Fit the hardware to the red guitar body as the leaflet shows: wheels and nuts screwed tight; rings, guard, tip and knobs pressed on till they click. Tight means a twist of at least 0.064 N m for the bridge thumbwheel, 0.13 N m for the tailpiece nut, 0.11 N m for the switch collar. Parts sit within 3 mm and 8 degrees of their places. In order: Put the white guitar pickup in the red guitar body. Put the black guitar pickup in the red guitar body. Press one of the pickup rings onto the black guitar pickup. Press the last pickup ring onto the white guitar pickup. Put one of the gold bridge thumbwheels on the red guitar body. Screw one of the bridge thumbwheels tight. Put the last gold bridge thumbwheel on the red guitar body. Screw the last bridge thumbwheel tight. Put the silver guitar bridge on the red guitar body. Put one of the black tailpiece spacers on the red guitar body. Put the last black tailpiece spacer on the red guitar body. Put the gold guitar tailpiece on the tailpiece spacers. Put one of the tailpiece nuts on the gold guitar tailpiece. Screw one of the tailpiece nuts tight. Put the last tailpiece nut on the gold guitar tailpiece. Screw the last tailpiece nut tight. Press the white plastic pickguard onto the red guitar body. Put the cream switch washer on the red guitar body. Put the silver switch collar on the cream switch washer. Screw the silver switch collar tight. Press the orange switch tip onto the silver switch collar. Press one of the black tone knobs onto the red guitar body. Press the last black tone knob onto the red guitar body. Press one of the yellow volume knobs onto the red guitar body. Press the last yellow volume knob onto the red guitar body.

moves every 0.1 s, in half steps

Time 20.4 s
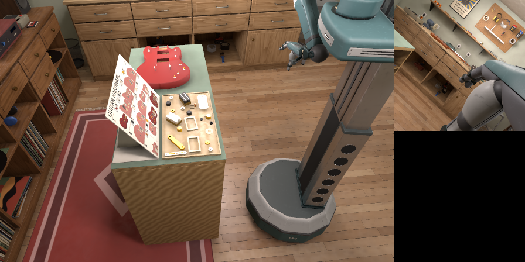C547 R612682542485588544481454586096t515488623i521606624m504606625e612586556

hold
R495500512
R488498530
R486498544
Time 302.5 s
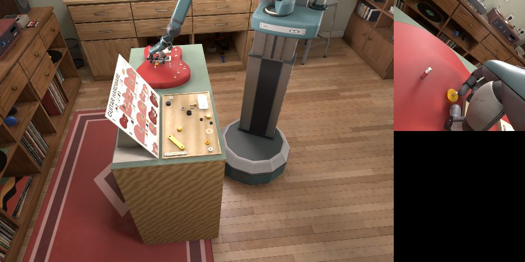C547 R441712587500600500401500515011t517528606i517566608m506544574e516585579

R486500501
R479500499
R490500488500498500500
R500498476500496500500
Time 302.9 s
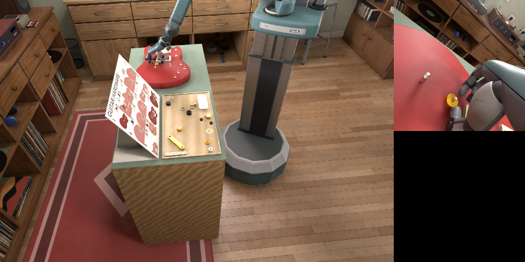C547 R439712586500600500401500514012t514527607i518566608m506544574e515586578

R493500469500494500500
R486500471t505501499
R505498477
R529498489
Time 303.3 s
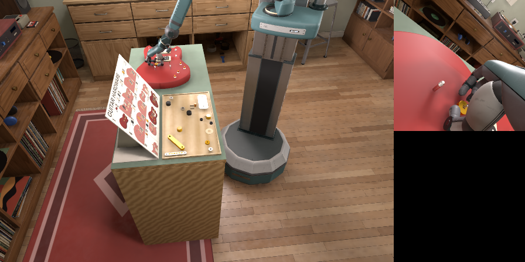C547 R440712580500600500401500512012t518528607i518566608m506544574e515586576

R527500509
R509502525500504500500t499500500
R506502532500506500500
R513502533499506499500i500497499
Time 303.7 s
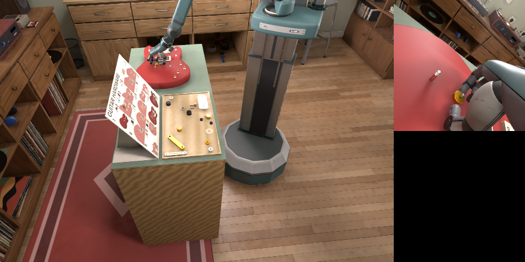C547 R442712585500600500401500514013t518528606i517568608m506544574e516584577

R491500524i500497499
R465498511
R471500493500498500500
R495502476500496500500i500501500
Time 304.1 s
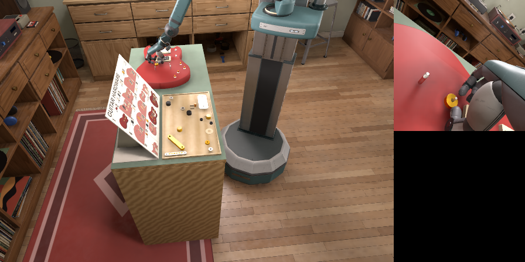C547 R439712586501600500401501515013t515527607i517565608m506544574e515586579

R496498469501494501500
R489498468501494501500
R506498479t504502499
R531500490t502503498
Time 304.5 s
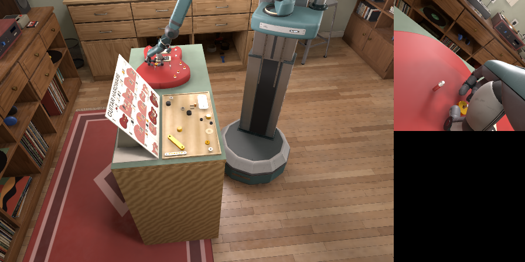C547 R440712580500600500401500511012t518528607i517566608m506544574e515585576

R527500509500502500500
R509500522500504500500t499500500
R505502530499506499500i500498499
R511502532499506499500i500497499
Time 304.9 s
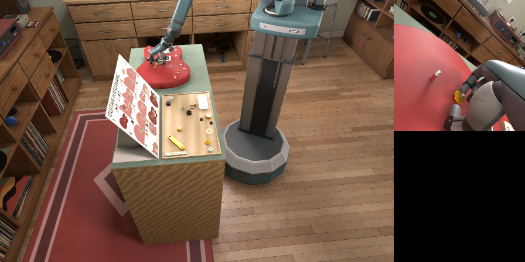C547 R442712584500600500401500514013t518528606i517568608m506544574e516584577

R491500524500504500500
R467500513i500496499
R471500493500498500500i500499500
R495502476500496500500
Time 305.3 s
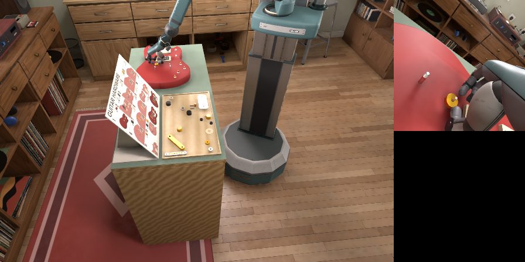C547 R439713586501600500401501514012t514527607i518565607m506544574e515586579

R494498468500494500500
R489498468500494500500t504501499i500501500
R506498479
R531500490t503503498
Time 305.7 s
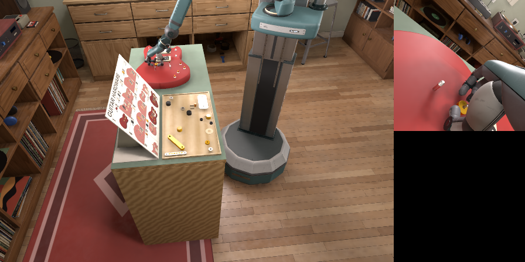C547 R440712580500600500401500511012t518528607i518566607m506544574e515586576

R527498509500502500500t501502499
R509500522500504500500t499500500
R505502530500506500500i500498500
R514502532500506500500i500497500
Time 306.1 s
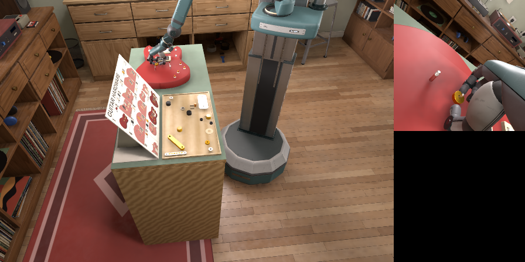C547 R442712584500600500401500514013t517528606i517568608m506544574e516584577

R505500524500504500500
R489500512i500496499
R483500504i500499499
R492502500
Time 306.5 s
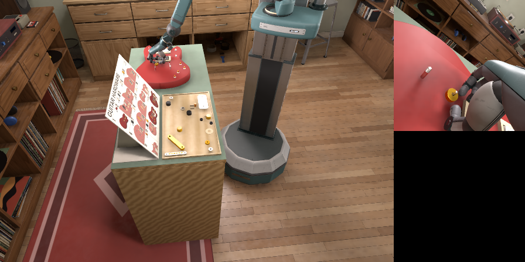C547 R441712587500600500401500515011t517528606i517565608m506544574e516585579

Ri500501500
hold
R500500497500498500500
R498500487508488500500
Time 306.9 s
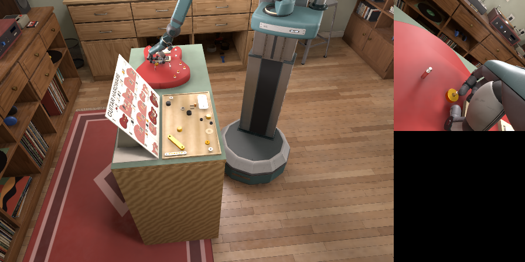C547 R441712586500600501401500514012t517528606i518566608m506544574e516585579

R498500479514476499500
R498498482511480500500
hold
hold
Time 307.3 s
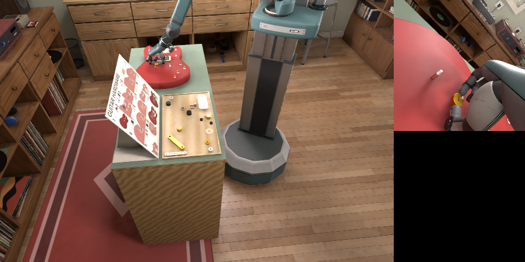C547 R440712584500600507400500503012t517528606i518566608m506544574e515585577

hold
Rt500505500i500495500
hold
Ri501495500
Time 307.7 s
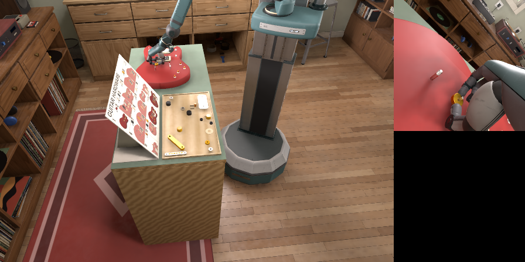C547 R440712584500600507400500503007t517531607i518563608m506544574e516585577

Rt500500499i500498499
Rt501504497i501494496m500500498
Rt501509495i502490494m500500497
Rt501511495i502489494m500500497
Rt501512496i502489495m500500497
R500500500494508500500i502488495m500500497
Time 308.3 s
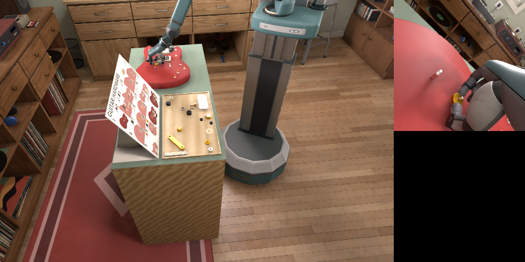C547 R440712584500600507400500504006t517532606i518562608m506544570e515585577

R501500501482526502500t501511495m500500497
R503502503472540504500m500500497
R503502503468544506500
R504502501468544508500t503511495m500500497
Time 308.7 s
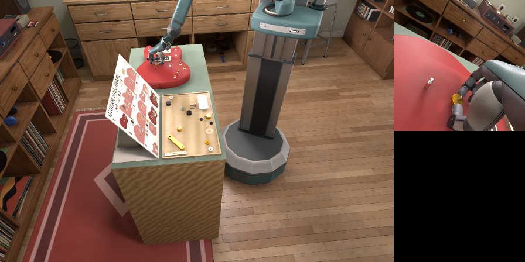C547 R441712583496599488405500531006t515532606i518562608m506544567e516585578

R504502501469544513500
R504502501469542515500t504511495m500500497
R504504501471538517500
R504504501478528512500
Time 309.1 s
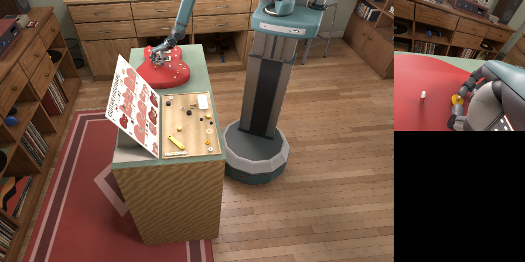C547 R440712583480593471417499556006t515532606i518562608m506544564e516585579

R503504500489514506500m500501499
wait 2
Rt504508496i502491495
Rt501503499i500497499
Rt500499500i500501500
R500502500500500500500t499496500i499503500
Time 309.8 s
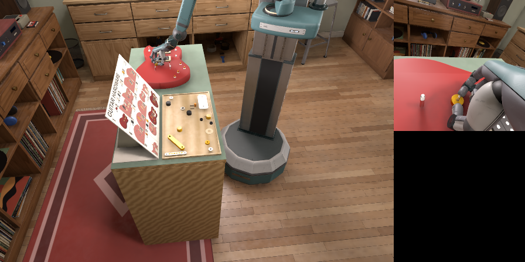C547 R440712583477592469419500559007t515532606i518563608m506545563e516586579

Rt499495500i499504500
hold
Rt501498500i500503500m500499502
hold
R501500501m500499505
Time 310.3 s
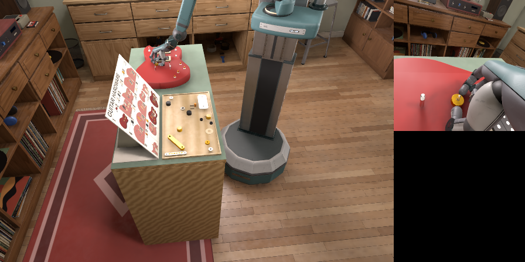C547 R440712583477592469419500559014t515527606i517567608m506544564e516586579

Rt501500500i500500499m500500506
R500500500503496497500t502500500m500500506
R497498500518478489500m500500506
R497498497533458482500
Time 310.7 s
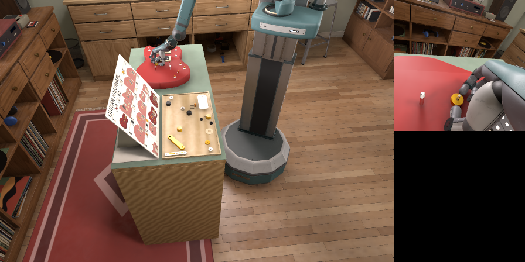C547 R441712583482594472416500554013t517527606i517567607m506543571e516585579

R496498496543444480500
R497498497546438483500m500500501
R496498499541442488500
R499500499534452493500
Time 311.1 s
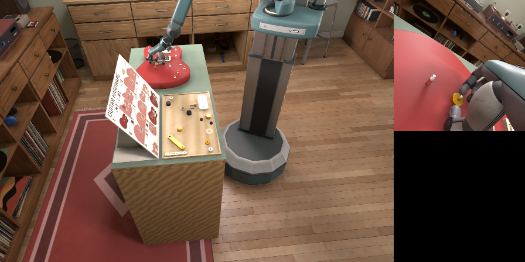C547 R441712584500600499401500516013t517527606i517567607m506543574e516585577

R499500499521472498500
hold
hold
hold
Rt500505500i500495500
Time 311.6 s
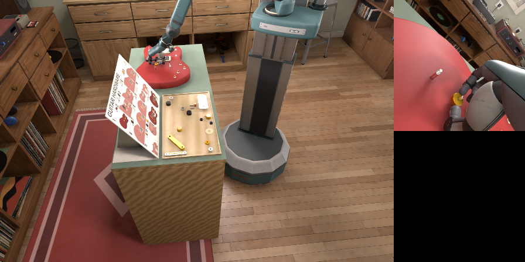C547 R440712584500600508400500503013t517527606i517567607m506543574e515585577

R500500500500500500500
hold
Ri500495500
Rt500500499i500497499m500500499
Rt501504498i501494497m500500497
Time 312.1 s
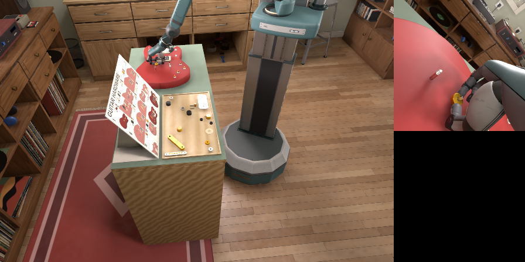C547 R440712584500600508400500503007t517531606i518562608m507543573e515585577

Rt501508496i502491495
Rm500500497
Rt501511496i502489495m500500497
Rm500500497
R500500500493510502500m500500497
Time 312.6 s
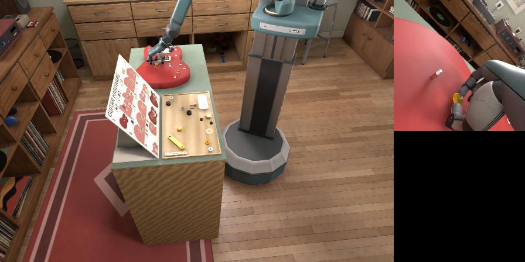C547 R440712584500600507400500503006t517532606i518562608m507543569e515585577

R501500501482526502500i502488494m500500497
R503502503472540504500t502511495m500500497
R503502503469544507500m500500497
R504502501469544510500
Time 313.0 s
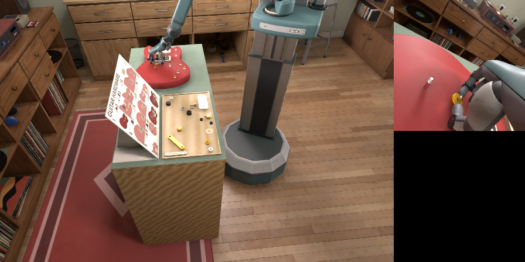C547 R441712584496599488405500530006t515532606i518562608m507543565e516585578

R504502501468544511500m500501498
R504500501468542514500
R501500501471538517500
R501500501478528515500
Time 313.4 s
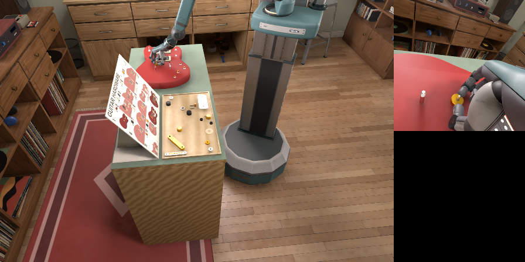C547 R440712583480594471417500556006t514532606i518562608m507544563e516585579

R501500501488516508500
hold
R501500501500500500500t507511495m500501499
hold
hold
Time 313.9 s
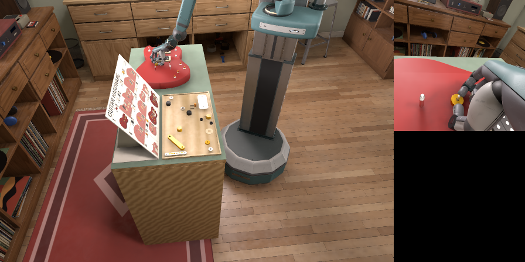C547 R440712583477592469419500559006t515532606i518562608m507545562e516586579

Rt503506498i501493497
Rt499500500i500499500m500499501
Rt499498501i500502500
Rt499495500i500504500
Rt500494499i499507499m500500503
R500500503t502494500m500500506
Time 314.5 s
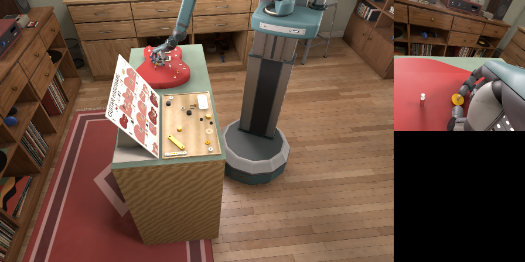C547 R441712583477592469419500559011t514529606i518565608m507544563e516586579

Rt503497500i500503499m500499507
Rm500499507
Ri500499500m500500505
hold
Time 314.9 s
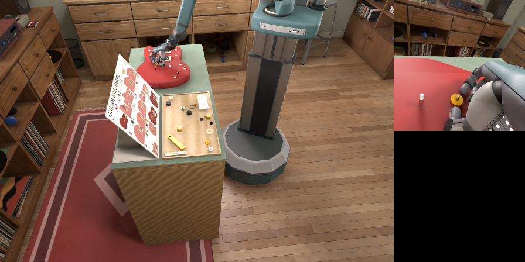C547 R441712583477592469419500559016t516525606i517569607m507543572e516586579

Rm500500502
hold
R499500499
hold
hold
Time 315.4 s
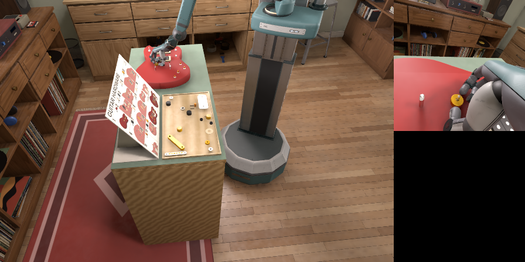C547 R440712583477592469419500559016t516525606i517569608m507543574e516586579

R501478499t501499500i500501500
R504456493500498500500
R516448465501490499500
R530456435506482497500
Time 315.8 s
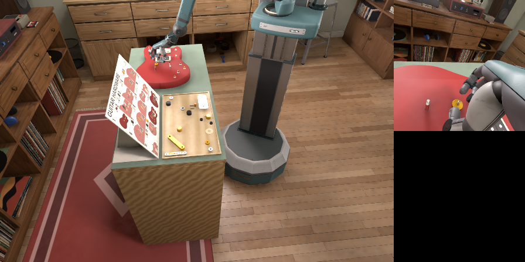C547 R443704579479593469417500556017t517524606i517569608m507543574e517579578

R539474411507476495500
R543492401507474495500
R545504398507472495500
R544508396507470495500
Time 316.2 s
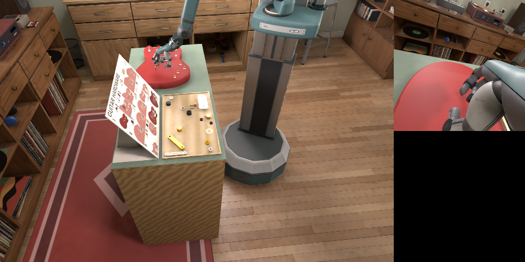C547 R452703559487595471408499539017t517524606i517569608m507543574e519573568

R545510395507470495500
R545510395507470495500
R544510394507468498500
R545510395507468498500
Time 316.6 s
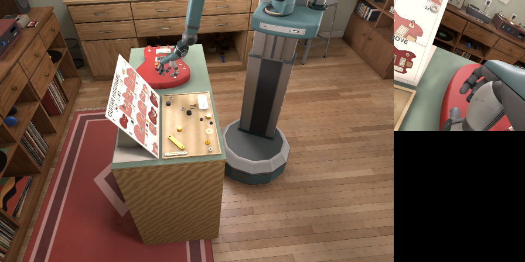C547 R461705539495597475402500518017t517524606i517569608m507543574e520571556

R545510395507468498500
R545508395507468498500
R545508395508468500500
R547510393507466501500
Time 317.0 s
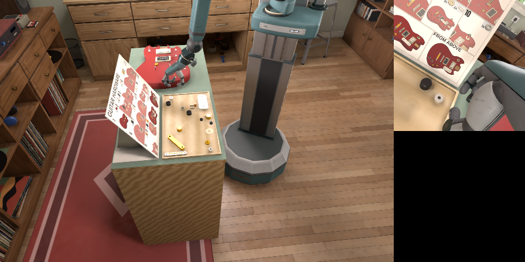C547 R469707521500598479400500498017t517524606i517569608m507543574e523572544

R547510393507466501500
R545510395507468501500
R547510396507468501500
R548510395507468501500
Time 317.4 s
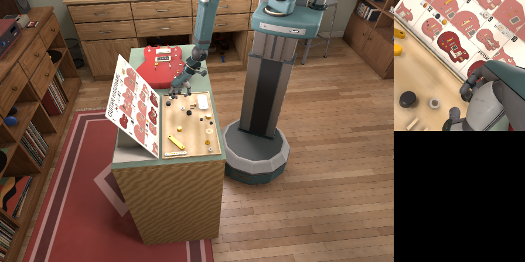C547 R480709498504599486404500471017t517524606i517569608m507543574e527573531

R548508395507468501500
R548508395506468503500
R548510395506468503500
R547510396506468503500
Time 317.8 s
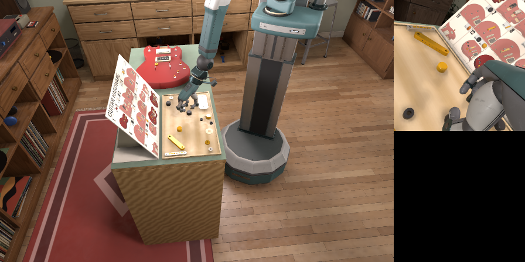C547 R489711477505600492414500450017t517524606i517569608m507543574e533576519

R547508396504468504500
R547508396504468504500
R548510395504468504500
R548508398504470504500
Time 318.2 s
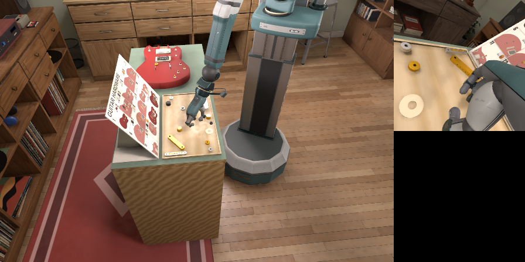C547 R498713456503600497427500432017t517524606i517569608m507543574e540580508

R546508403503472506500
R540506412503476506500
R534506434503482503500
R522504455501488501500
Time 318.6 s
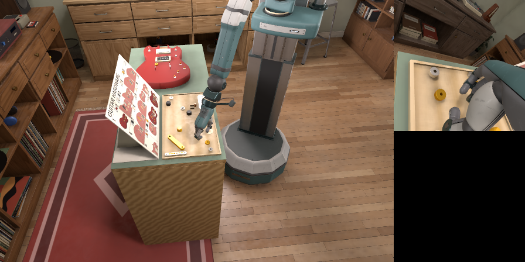C547 R505714442501600500438501422017t517524606i517569608m507543574e546585501

R512502478
hold
hold
hold
R508516491499498501500
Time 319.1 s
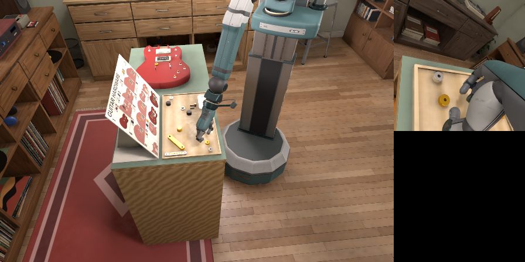C547 R506715439500600500440501420017t517524606i517569608m507543574e548586500

R513530482500496500500
R512538487
R504532493
R500522500
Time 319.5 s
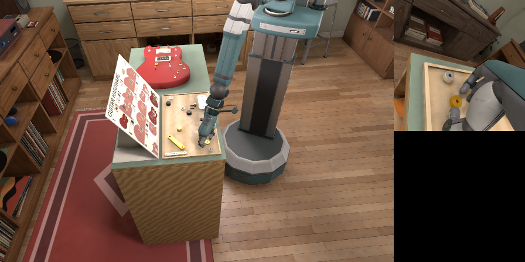C547 R508721436501600501441501419017t517524606i517569608m507543574e548592498

R500508500499500501500
hold
hold
Rt500505500i500495500
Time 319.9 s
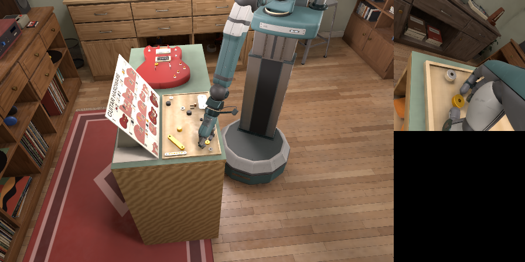C547 R508722436500600500441500419017t517524606i517569607m507543574e548593498

hold
hold
Ri500495500
Rt500501500
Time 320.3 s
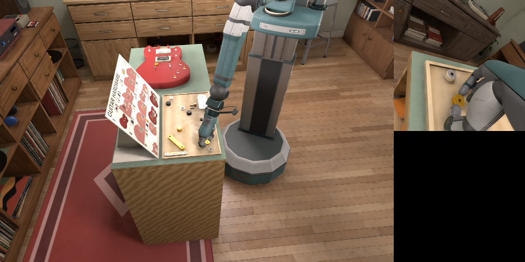C547 R508722436500600500441500419010t517529606i518564607m507543574e548593498

Rt500502500i500495500
Rt500503500i500500501
Rt500500499i500499500
Rt500502499i500497499m500500497
Ri501497498
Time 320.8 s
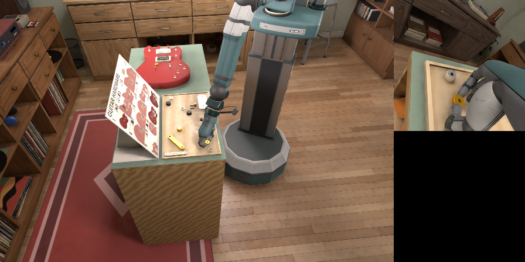C547 R508722436500600500441500419008t517530606i518561608m507543574e548593498

Rt501503499i501496498m500500497
Rm500500497
Rm500500497
Rm500500497
